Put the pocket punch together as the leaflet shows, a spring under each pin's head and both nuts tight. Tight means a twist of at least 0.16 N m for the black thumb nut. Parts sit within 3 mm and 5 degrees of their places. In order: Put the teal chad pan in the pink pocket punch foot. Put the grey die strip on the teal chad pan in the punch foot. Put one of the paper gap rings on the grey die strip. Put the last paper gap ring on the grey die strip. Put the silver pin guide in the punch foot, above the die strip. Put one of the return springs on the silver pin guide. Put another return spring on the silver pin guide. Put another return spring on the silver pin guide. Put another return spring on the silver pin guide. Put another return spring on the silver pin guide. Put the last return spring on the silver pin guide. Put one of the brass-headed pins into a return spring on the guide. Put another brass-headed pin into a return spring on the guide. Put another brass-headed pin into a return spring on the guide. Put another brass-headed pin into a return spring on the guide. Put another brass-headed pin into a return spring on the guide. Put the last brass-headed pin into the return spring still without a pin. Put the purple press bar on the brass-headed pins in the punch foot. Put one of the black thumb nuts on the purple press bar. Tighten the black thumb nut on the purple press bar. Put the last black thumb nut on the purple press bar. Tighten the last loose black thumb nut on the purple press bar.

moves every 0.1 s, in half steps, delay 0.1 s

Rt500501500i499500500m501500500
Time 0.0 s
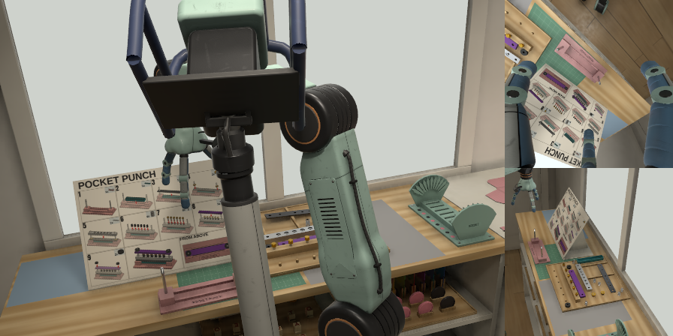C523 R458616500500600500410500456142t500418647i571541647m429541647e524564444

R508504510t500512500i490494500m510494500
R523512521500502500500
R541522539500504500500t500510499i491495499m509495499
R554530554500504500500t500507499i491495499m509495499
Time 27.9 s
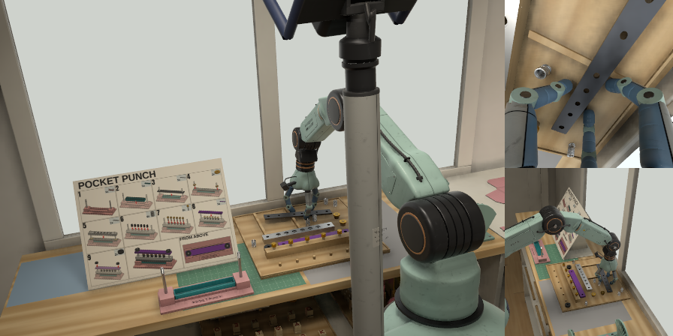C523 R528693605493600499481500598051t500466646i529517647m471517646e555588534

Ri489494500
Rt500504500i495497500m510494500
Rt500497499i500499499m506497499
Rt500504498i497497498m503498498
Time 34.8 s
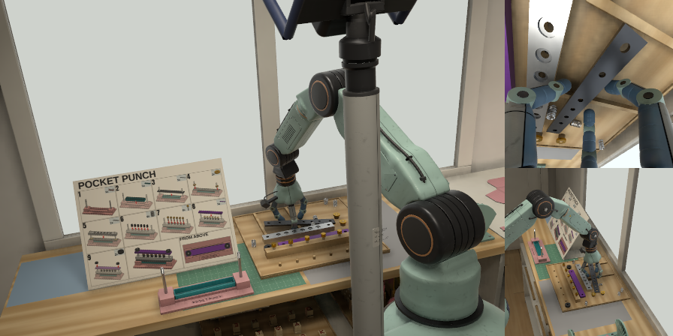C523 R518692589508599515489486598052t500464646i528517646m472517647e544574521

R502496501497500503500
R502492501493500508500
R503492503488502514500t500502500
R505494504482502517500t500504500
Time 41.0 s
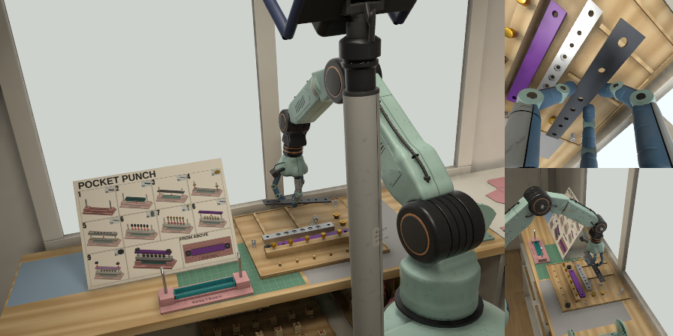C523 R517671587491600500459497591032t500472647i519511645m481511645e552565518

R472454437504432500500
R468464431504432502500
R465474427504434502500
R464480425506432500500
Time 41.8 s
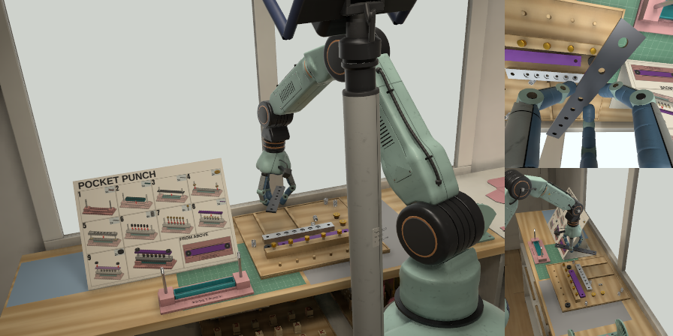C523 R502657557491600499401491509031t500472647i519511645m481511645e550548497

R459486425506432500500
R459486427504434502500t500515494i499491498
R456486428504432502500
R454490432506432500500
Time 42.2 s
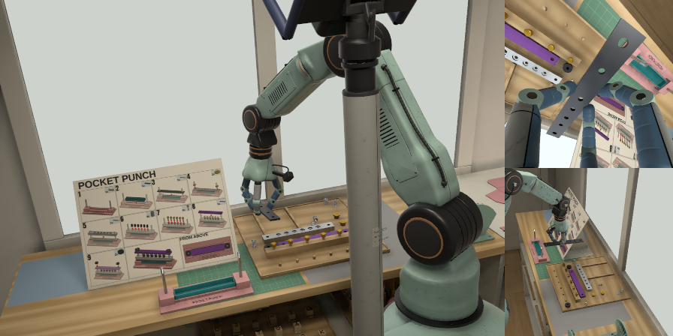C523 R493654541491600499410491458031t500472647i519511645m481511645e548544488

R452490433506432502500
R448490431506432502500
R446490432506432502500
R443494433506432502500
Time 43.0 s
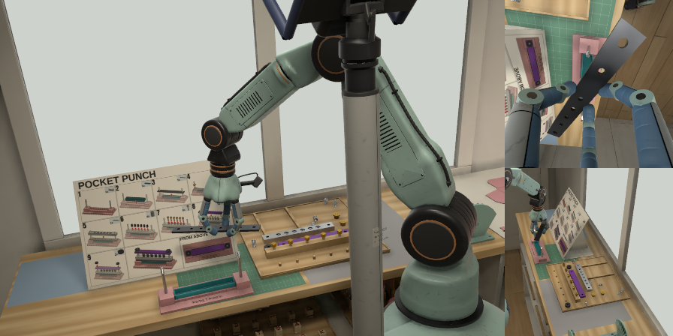C523 R470653512491600499491498400031t500472647i519511645m481511645e540544478

R487546484504456502500
R496536494504470502500
R500518500501484503500
R500504500
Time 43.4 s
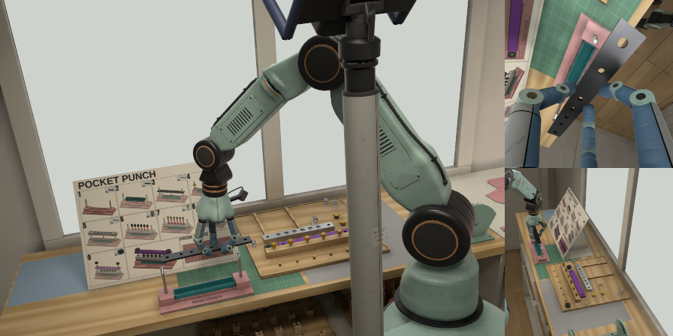C523 R466663507491600499525501403031t500472647i519511645m481511645e534547478

hold
hold
hold
R488504508500500504500t500514495i491495496m509495495
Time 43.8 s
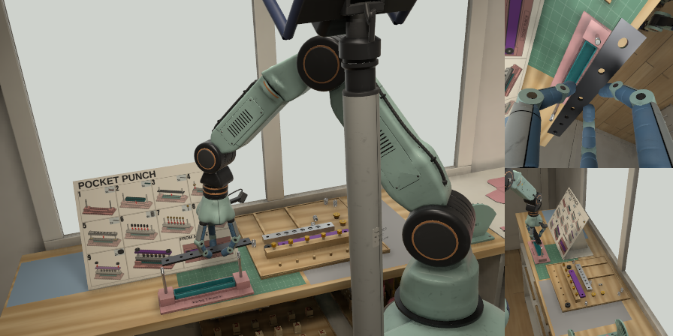C523 R466664507490599499527501404031t500472647i519511645m481511645e534547478

R471512518501502509500
R471518518501502509500
R485520509
R497518501
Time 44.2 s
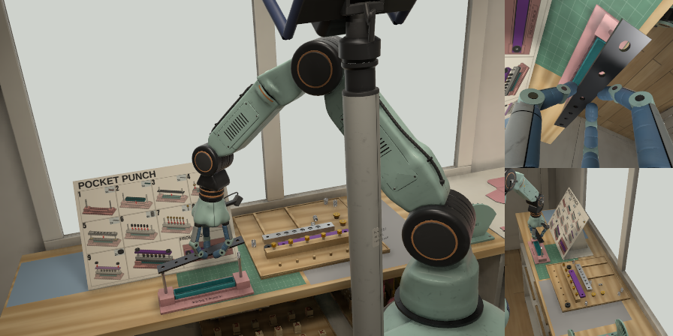C523 R461667510485599499526503404027t500474647i515513644m487513643e531550481

R503514499
R503510499
hold
R500500500
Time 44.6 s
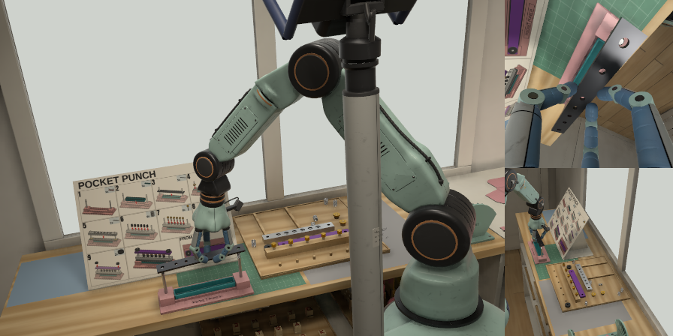C523 R461670510485599499526503403026t500474647i514513644m487512643e530551481

hold
hold
R499498502492502499500
R498496506480504501500
R497498507480504501500
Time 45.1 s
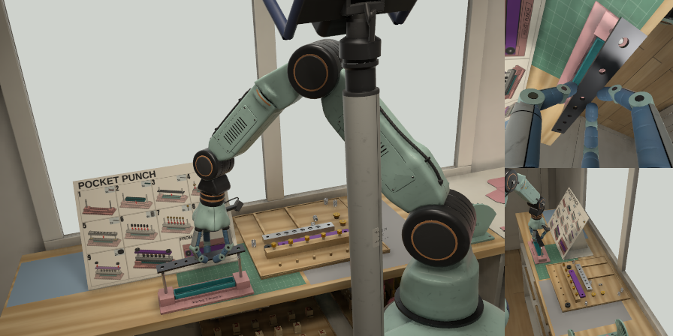C523 R461670510485599495525499403026t500474647i514513644m487513643e530551482

R498502504489502500500
R502506501
R500504500
R500504500
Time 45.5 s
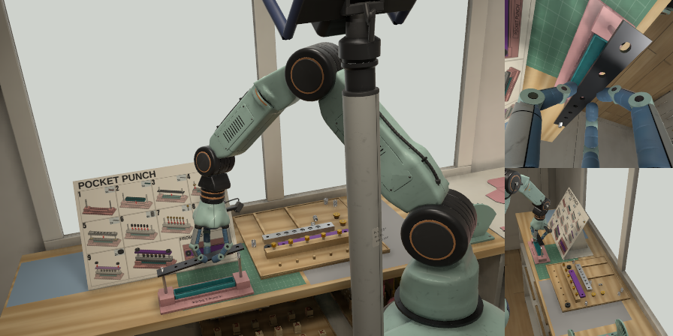C523 R461670511485598488524492403025t500474647i513513643m488513643e529553485

R502506501
R502506501
R500502500
hold
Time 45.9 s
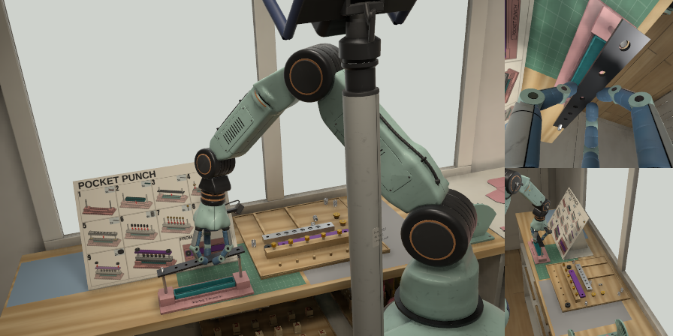C523 R461672511485598488524492403025t500474647i513513643m488513643e528554486

Ri498492498m502492498
hold
Ri497493497m502493498
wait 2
R499500502
R501500503
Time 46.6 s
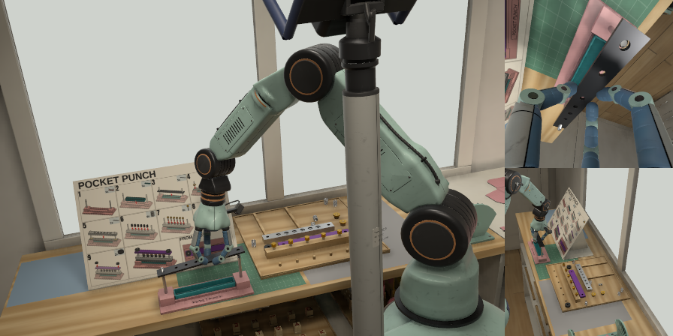C523 R461672511485598488524492403025t500474647i514513643m488512643e528554486

hold
R503498499
R503498497
R502498496
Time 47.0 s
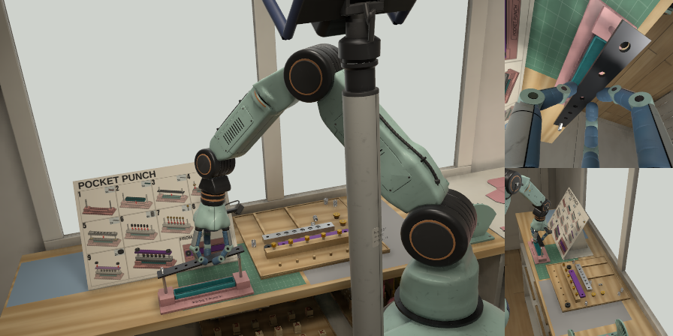C523 R461672511485598488524492403025t500474647i513513643m488512643e528554486

R499498497
R497498501
hold
R501498503
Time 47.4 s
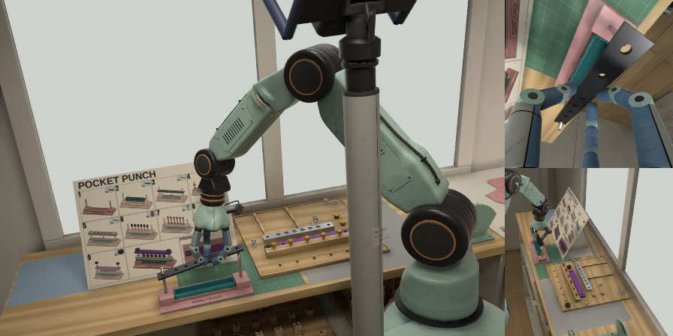C523 R461672510485598488524492403025t500474647i513513643m488512643e528554486

hold
R503500499
R503502499
hold
hold
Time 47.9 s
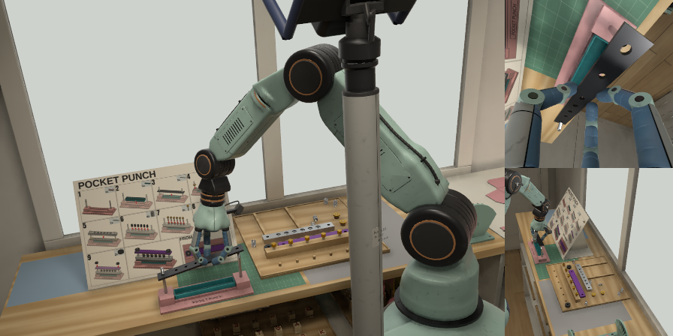C523 R461672510485598488524492403025t500474647i513513642m488512643e528554486

hold
R502494501500500506500
R506486502496500516500
R508482501494500519500
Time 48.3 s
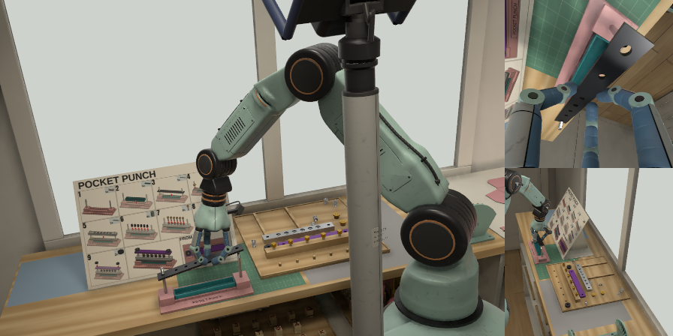C523 R461672511482597487524492403025t500474647i512513642m488512643e529554486

R507482503494500519500
R506484502496500516500
R504488500
R502490501t500506498i496495499m503498499
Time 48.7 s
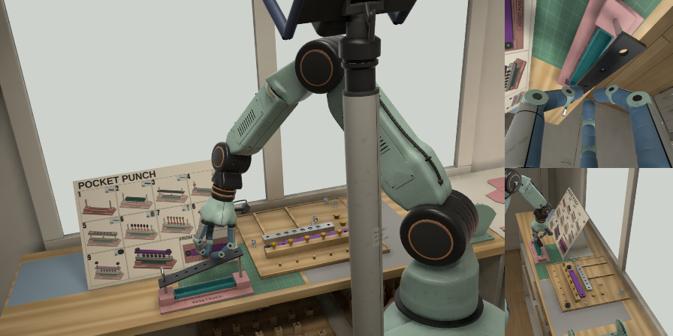C523 R462668511470594484525492404011t500484643i511508641m489506641e534550486

R498490499t500504500m504498500
R500504500t500493504i507504505m494504505
Rt500497503i502501503m498501503
R500504500t500504499i495497498m505497498
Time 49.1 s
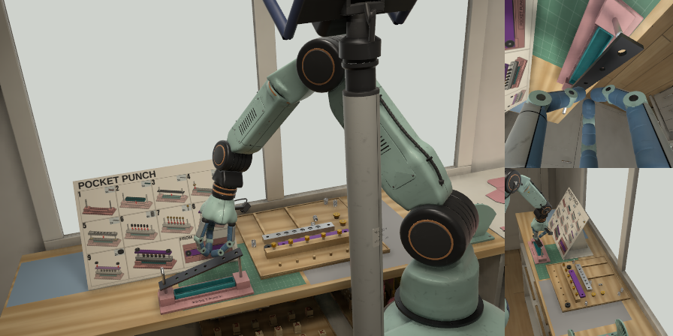C523 R462668511470594484525492404012t500484644i512507643m489506643e535550486

Rt500508497i491495496m509495496
Ri493496496
R500500500503500497500t500484504i516509505m483510505
R497500497510500487500t500476504i523514505m476514505
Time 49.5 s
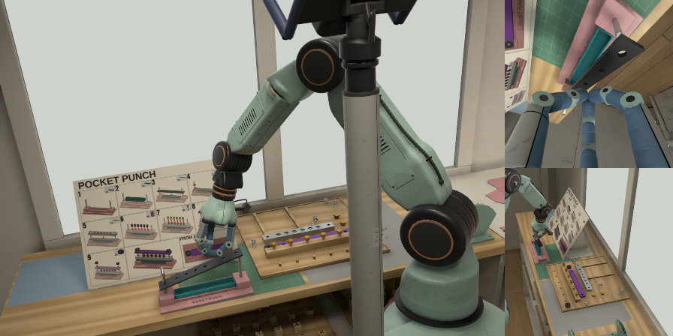C523 R462668511470594484525492404001t500489643i507504641m493503641e535550486

R491502494518500477500t500479503
R486506492522500472500
R483508489522500472500
R479512487522500472500
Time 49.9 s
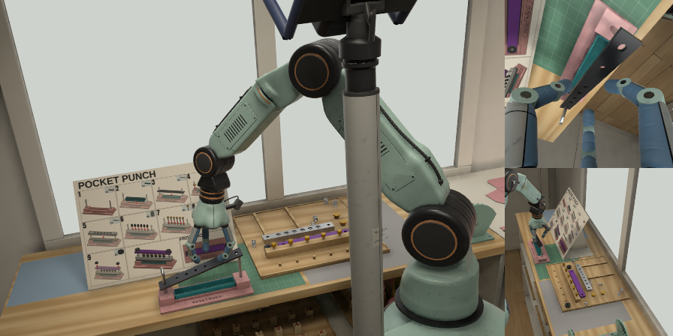C523 R460669510487599497524500403051t500466647i529517646m471517646e530551482

R476514486522500472500
R471516486523502475500
R469516485523502475500
R474516485522500472500
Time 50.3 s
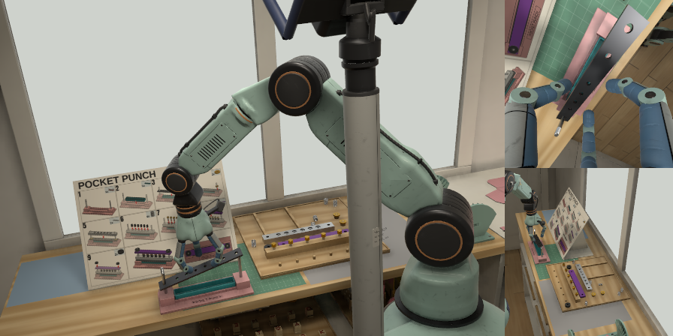C523 R455672507507599514525512404053t500465647i530517646m470517646e520558478

R479512489519500475500
R488506493512500487500
hold
hold
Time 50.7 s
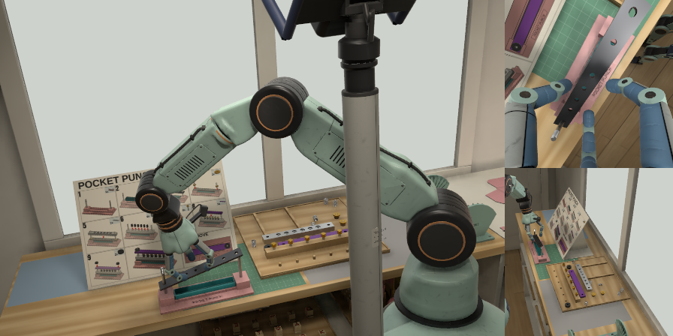C523 R451674506521595524527519405053t500465647i530517646m470517646e510567474

hold
R500504500
R503514503498500499500
R505522504
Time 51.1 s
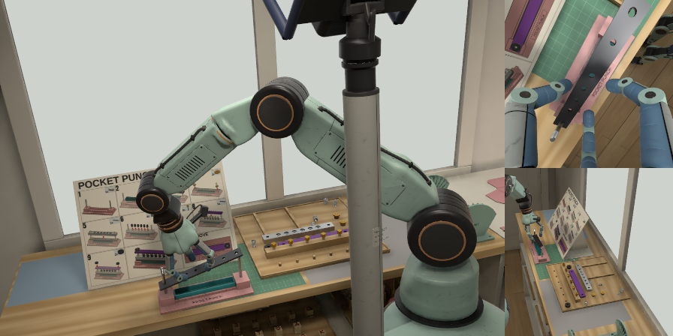C523 R452674506520595524527518405053t500465647i530517646m470517646e510567473

R505520504
R503514503
R502510501
R502506501
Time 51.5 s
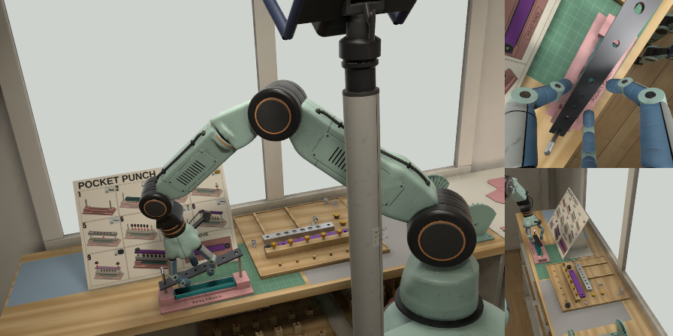C523 R453678506521595524527518405053t500465647i530517646m470517646e509568474

hold
R499502502
hold
R500500500
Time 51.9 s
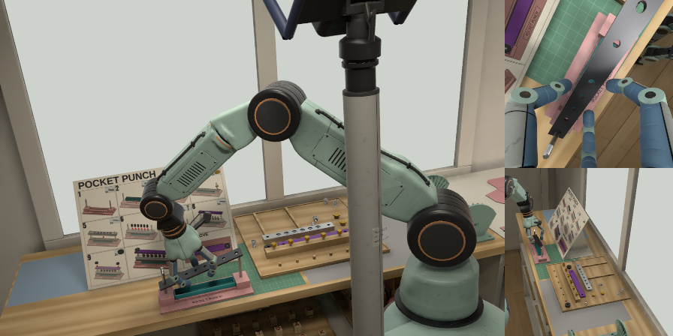C523 R453679507521595524527518405053t500465647i530517646m470517646e508569475

Rt500508500i494496500m507496500
Rt500512500i490494500m510495500
Rt500512500i490494500m510494500
Rt500503499i498499499m502499499
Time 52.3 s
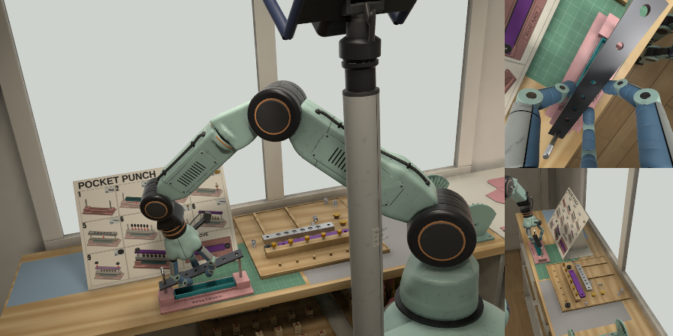C523 R453679507521595524527518405039t500473647i524515647m477514647e509569475

Rt500505497i496496497m504497497
Rt500509495i492493495m508494495
Rt500511496i491492496m509493496
Rt500511496
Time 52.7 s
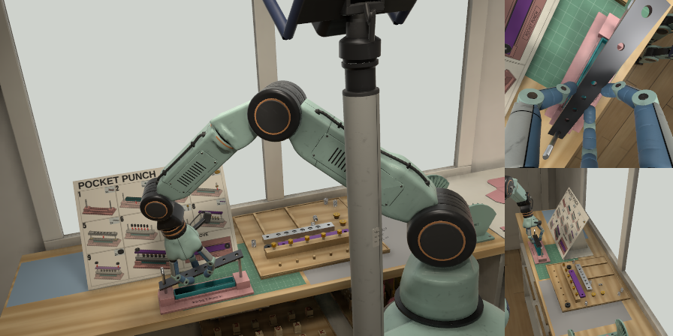C523 R453679507521595524527518405033t500474646i520514645m481513644e508569475

Rt500511496i496492498m504493498
hold
Ri498492498
hold
Rt500510496i494493497m506494497
R500498500497500501500
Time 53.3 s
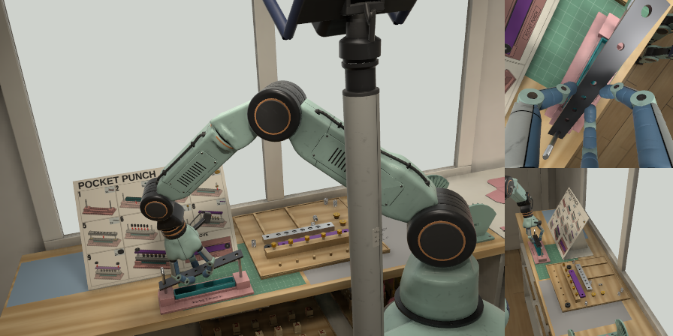C523 R453679507521595524527518405031t500474646i518513645m482512644e508569475

R499496502
R501494503495498502500
R501492503491498505500
R500488504489500506500
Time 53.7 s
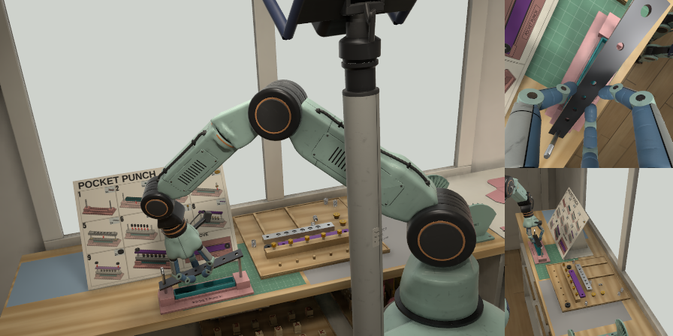C523 R453679507520596521527516405029t500474646i516513644m484513644e509568475

R500488504487498505500
R502488505487498505500t500512496i496493497m504494498
R501490507487498505500
R500492504490498503500
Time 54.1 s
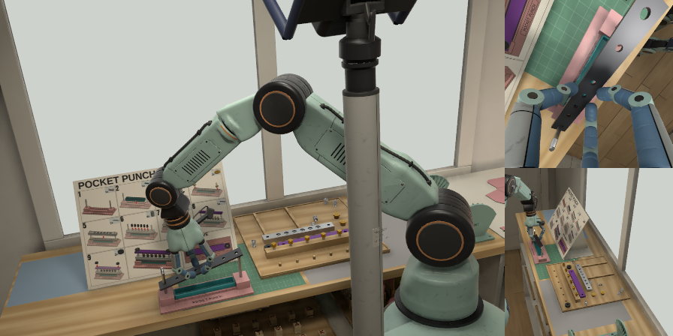C523 R453677508515598513528508404025t500476646i513513644m486512644e512566478

Rt500506498i497494498m503497499
hold
Rt500503500i497498500m502498500
R500500500t500503500m502498499
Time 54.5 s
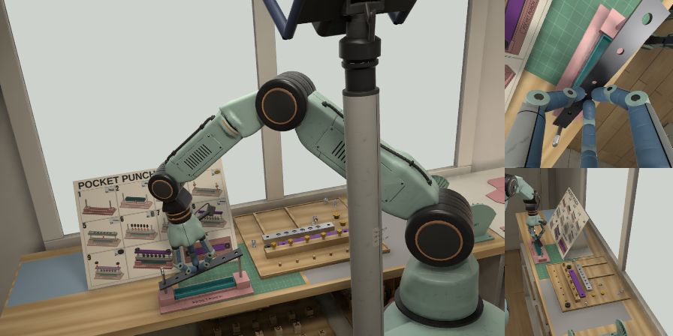C523 R453676508514599509528504404009t500486642i511507641m490506642e513565479

Rt500503500i498498500m502499499
Ri497498499m503499499
hold
Rm502499500
Rt500487504i513508506m486508506
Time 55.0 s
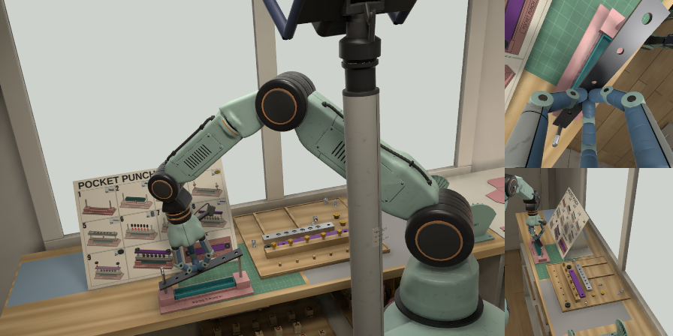C523 R453676508514599509528504404002t500489643i507504641m493504641e513565479

R500494500t500476504i523513506m477513506
R498488499t500478503
R499492497504502495500i514508501m488507501
R500494494510504491500t500496500i505503500
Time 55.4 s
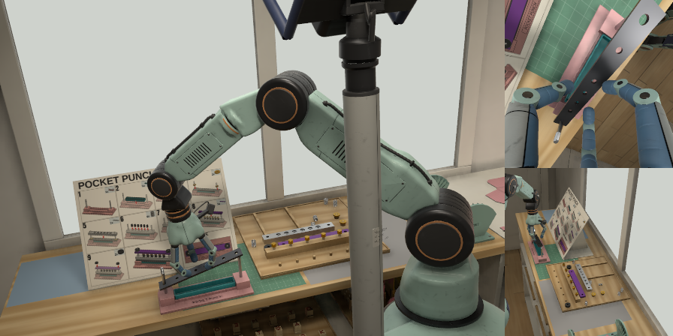C523 R453674508514599509528505404048t500467647i527516647m473515647e513565479

R501500492513504490500
R503506493513504488500t500501500
R502506494509504493500
hold
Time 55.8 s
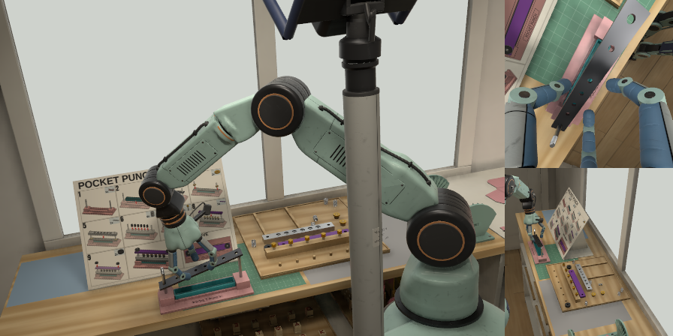C523 R453674507522596517526511404053t500465647i530517647m470517647e510567476

hold
hold
R501506503501498498500
R501514503
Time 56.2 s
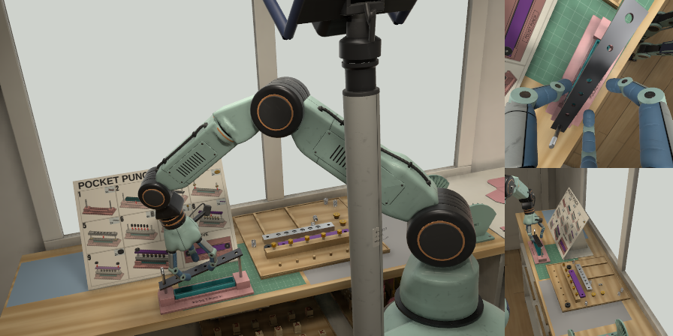C523 R454674507522596518525512404053t500466647i530517647m470517647e510567476

R503516503
R503514503
hold
hold
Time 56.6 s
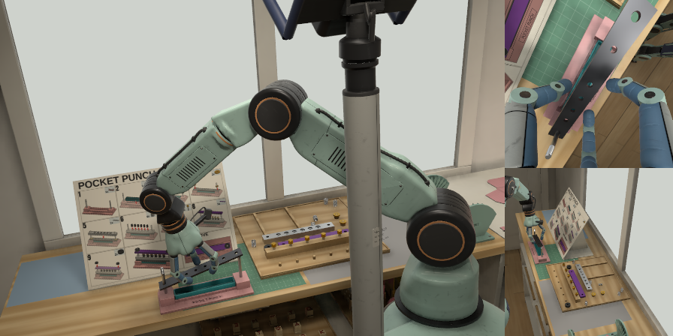C523 R454678507523596518526512404053t500466647i530517647m470517647e509569476

R500500500
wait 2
R502502501
R502506501
R502504501
hold
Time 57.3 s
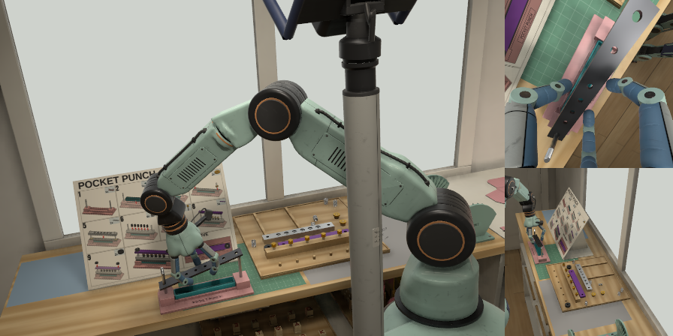C523 R454678507523596518526512404053t500466647i530517647m470517647e509569477

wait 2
Rt500512500i489494500m510494500
hold
Rt500511500i490494500m510494500
Rt500501498i499498498m501499498
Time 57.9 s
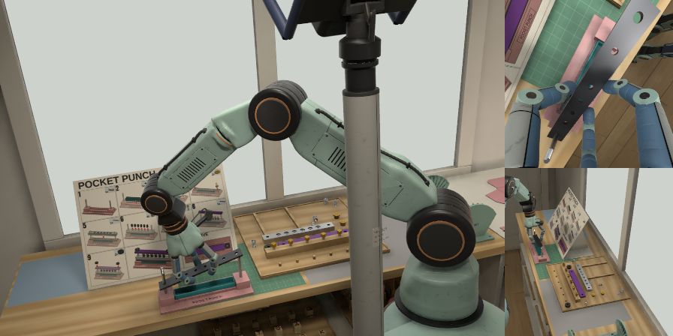C523 R454678507523596518526512404038t500473647i523514647m476514647e509569477

Rt500504496i496495496m504496496
Rt500508495i493493494m507494495
Rm506495497
Rt500511497i494493498m506494498
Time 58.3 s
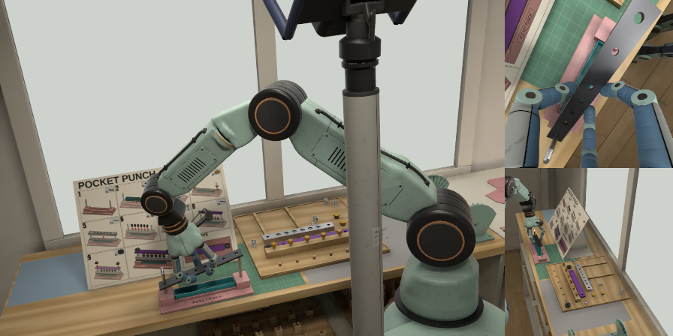C523 R454678507523596518526512404033t500473646i520513645m480513645e509569477

Ri496493498m504494498
Rm503493498
Ri497492498
hold
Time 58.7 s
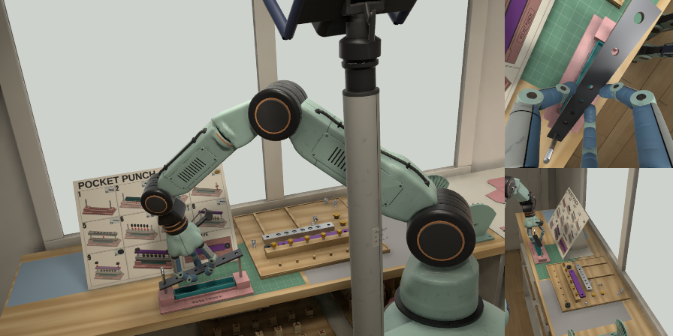C523 R454678507523596518526512404031t500473646i518513645m482512645e509569477

hold
R499500497500502500500i498491498m502492498
R500500496500506500500
R500500494500508500500
R501500492500508500500
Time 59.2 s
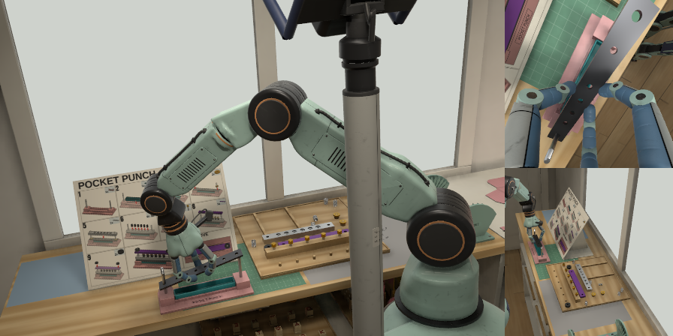C523 R454678507523596517523512403031t500472647i519511645m482512645e509569477

R501500492500508500500t500511496i492495496m507495497
R500500494500508500500
hold
Ri497494498m504494497
